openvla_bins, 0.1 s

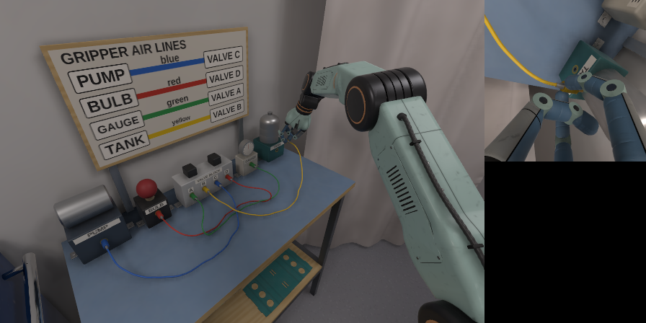R 184 -87 930, -22 63 74, -62 -68 40, 19, tips 0 28 100, 12 1 142, -12 2 143. Base. Camera 564, -3 -83 -55

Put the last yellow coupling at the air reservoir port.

128 129 128 128 128 128 7 128 128 128 128 128 128 128 128 128 128 128 128
